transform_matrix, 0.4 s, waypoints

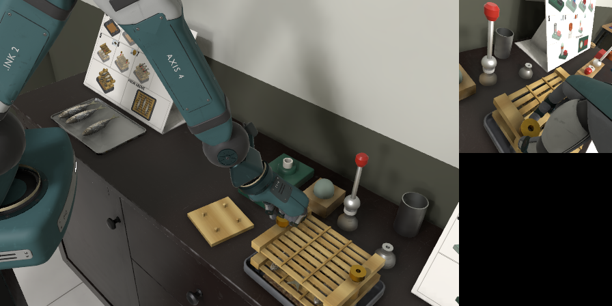R 546 -7 964, 6 34 -94, 84 -52 -13, 11, tips 14 28 124, 16 65 125, 6 43 65. Base. Camera 343 -625 1597, 12 79 -60, 99 -15 1
matrix: 0.532 0.845 0.064 0.546 0.785 -0.520 0.336 -0.007 0.317 -0.128 -0.940 0.964; gripper: 0.011; thumb: 0.014 0.028 0.124; index: 0.016 0.065 0.125; middle: 0.006 0.043 0.065
base: 0.000 0.000 0.000

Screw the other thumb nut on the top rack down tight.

matrix: 0.648 0.674 0.353 0.545 0.500 -0.727 0.470 -0.009 0.574 -0.128 -0.809 0.963; gripper: 0.000; thumb: 0.019 0.042 0.120; index: 0.018 0.050 0.121; middle: 0.006 0.044 0.062
